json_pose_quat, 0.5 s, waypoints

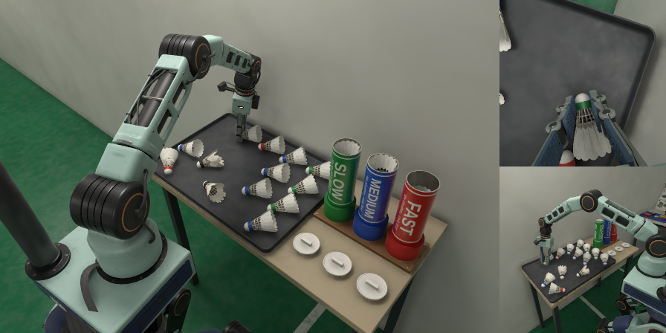R 658 180 32, 0 18 -98, 92 39 7, 25. Camera -214 -517 845, 60 46 -66, 56 -82 -6
{"arm": {"position": [0.658, 0.180, 0.032], "rotation": [0.052, -0.546, -0.833, -0.075], "gripper": 0.025}}

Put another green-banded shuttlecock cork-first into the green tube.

{"arm": {"position": [0.651, 0.160, 0.165], "rotation": [0.013, -0.554, -0.832, -0.040], "gripper": 0.021}}
